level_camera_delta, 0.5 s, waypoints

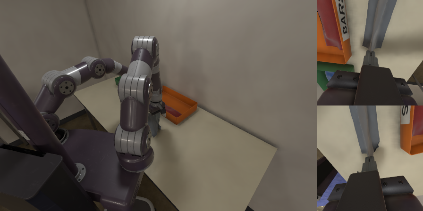R -28 641 669, 0 100 0, 80 0 60, 2. L -164 644 859, 6 100 6, -80 9 -60, 2. Base. Camera 760, -2 62 78, 100 3 0

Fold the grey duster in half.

R495469496500501501498 L494468496503500496498 B500500501
